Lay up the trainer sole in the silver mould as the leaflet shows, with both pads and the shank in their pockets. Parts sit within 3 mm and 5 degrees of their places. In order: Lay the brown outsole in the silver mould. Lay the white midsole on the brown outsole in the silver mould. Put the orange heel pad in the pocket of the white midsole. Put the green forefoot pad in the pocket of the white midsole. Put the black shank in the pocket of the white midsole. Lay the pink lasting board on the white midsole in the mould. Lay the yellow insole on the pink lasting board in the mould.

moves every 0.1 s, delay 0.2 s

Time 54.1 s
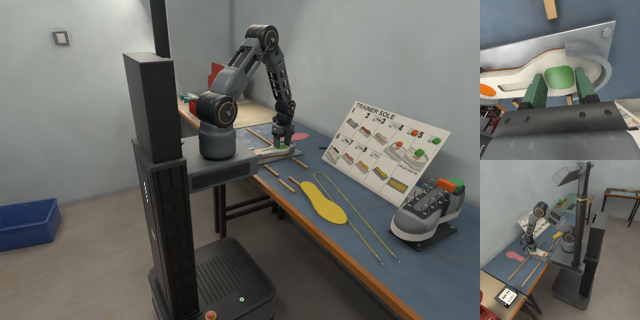C528 R550643560500600500589500546050e518521528

R537486509500482500500
R551493512500475500500
R562498515500469500500
R568500517500466500500
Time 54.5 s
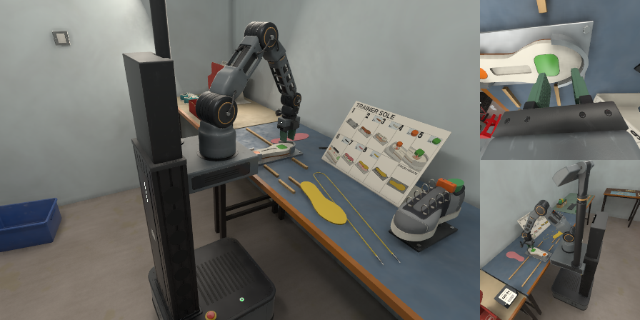C528 R559635562500600500581500559038e518520526

R570501517500465499500
R569503517500466499500
R560507516500470499500
R548514513500475499500
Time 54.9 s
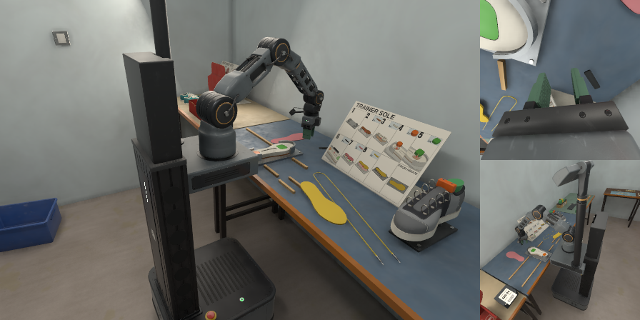C528 R586635569499600500545501589038e531535529

R531524509501483499500
R517530506501491499500
R507526503
R502518502500499500500
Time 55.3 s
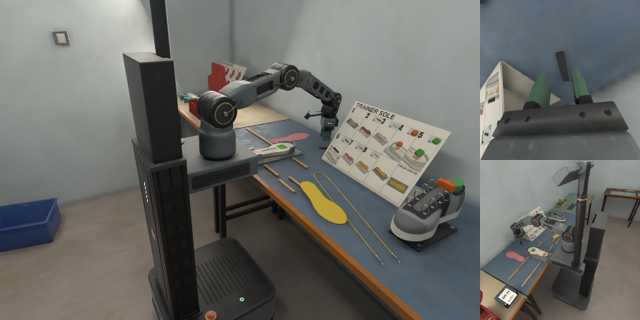C528 R607640574500600500510500600038e541558531

hold
R500503500
hold
hold
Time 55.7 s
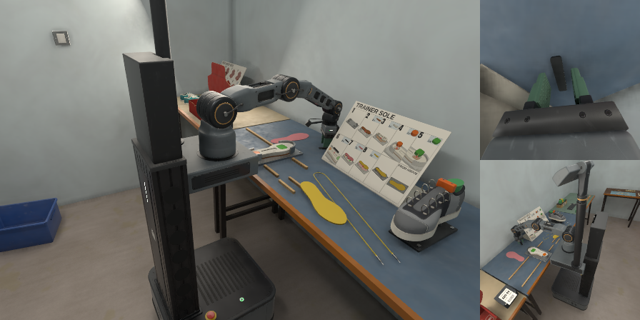C528 R609648575500600500506500600038e543567532

hold
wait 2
R502505500500501500500
R503510499
R502511498500501500500
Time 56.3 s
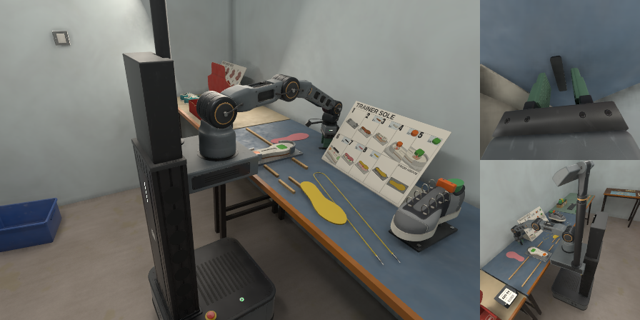C528 R609648575500600500507500600038e543567532

R501507499500500499462
R501504500
R500502501500500500500
hold
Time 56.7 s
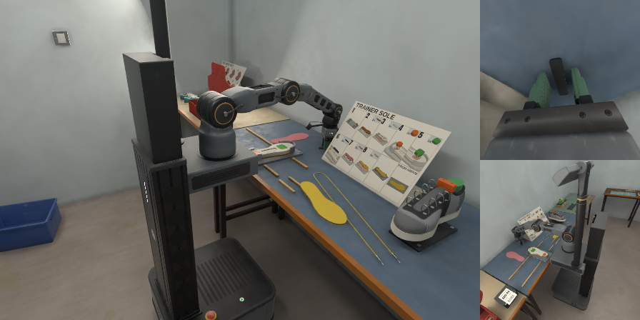C528 R610652574500600500507500600037e543570532

R500500500
hold
hold
hold
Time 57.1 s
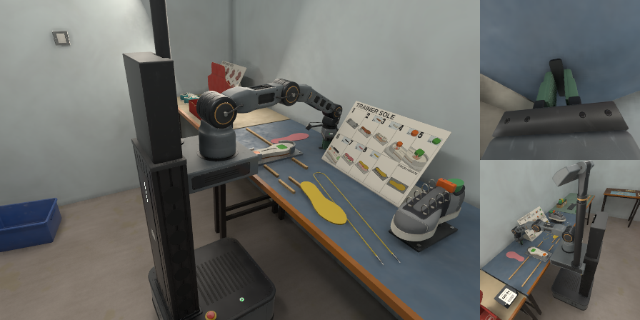C528 R610653575500600500508500600017e543571532

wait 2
R500492500
R499482500
R496468499
R491461498500498500500
R477465493500495500500
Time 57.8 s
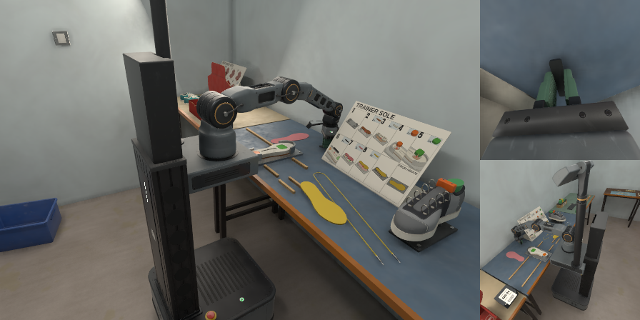C528 R610649575500600500508500600017e543568532

R462475488500492501500
R448485483500489501500
R440493481499487501500
R434499479499486500500
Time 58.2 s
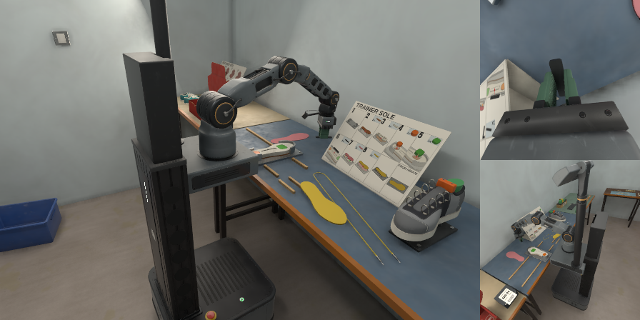C528 R600635572501600500501500600017e538546530

R432501477500486500500
R430501477500485501500
R430500478499485501500
R432501479499486501500
